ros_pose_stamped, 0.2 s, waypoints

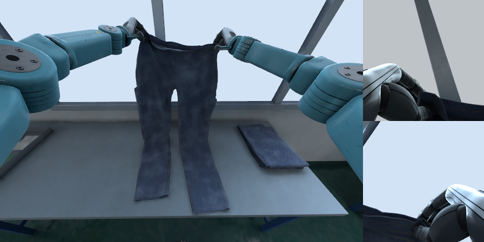R 807 -165 599, 77 33 -55, 62 -18 77, 0, tips 15 43 122, 21 57 125, 4 55 124. L 811 168 635, 76 -41 -49, -62 -25 -75, 0, tips 15 -42 122, 20 -55 125, 4 -54 124. Base. Head 0 40. Camera 118 0 700, 77 0 -64, 0 -100 0
right_pose: {position: {x: 0.8070, y: -0.1646, z: 0.5986}, orientation: {x: 0.626, y: 0.618, z: 0.443, w: 0.174}}
right_gripper: {position: 0.0000}
right_thumb: {thumb_x: 0.0150, thumb_y: 0.0430, thumb_z: 0.1218}
right_index: {index_x: 0.0206, index_y: 0.0572, index_z: 0.1251}
right_middle: {middle_x: 0.0035, middle_y: 0.0553, middle_z: 0.1241}
left_pose: {position: {x: 0.8113, y: 0.1675, z: 0.6348}, orientation: {x: -0.625, y: 0.597, z: -0.486, w: 0.132}}
left_gripper: {position: 0.0000}
left_thumb: {thumb_x: 0.0153, thumb_y: -0.0418, thumb_z: 0.1225}
left_index: {index_x: 0.0199, index_y: -0.0552, index_z: 0.1247}
left_middle: {middle_x: 0.0038, middle_y: -0.0541, middle_z: 0.1245}
base: {forward: 0.0000, left: 0.0000, turn_left: 0.000}
head: {pan: 0.000, tilt: 0.699}

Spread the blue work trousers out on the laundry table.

right_pose: {position: {x: 0.8064, y: -0.1649, z: 0.5994}, orientation: {x: 0.625, y: 0.618, z: 0.444, w: 0.175}}
right_thumb: {thumb_x: 0.0181, thumb_y: 0.0636, thumb_z: 0.1120}
right_index: {index_x: 0.0196, index_y: 0.0399, index_z: 0.1176}
right_middle: {middle_x: 0.0047, middle_y: 0.0491, middle_z: 0.1208}
left_pose: {position: {x: 0.8106, y: 0.1677, z: 0.6357}, orientation: {x: -0.627, y: 0.596, z: -0.484, w: 0.131}}
left_thumb: {thumb_x: 0.0181, thumb_y: -0.0649, thumb_z: 0.1114}
left_index: {index_x: 0.0197, index_y: -0.0382, index_z: 0.1169}
left_middle: {middle_x: 0.0047, middle_y: -0.0475, middle_z: 0.1212}
base: {forward: -0.0005, left: 0.0000, turn_left: 0.000}
head: {pan: 0.010, tilt: 0.699}
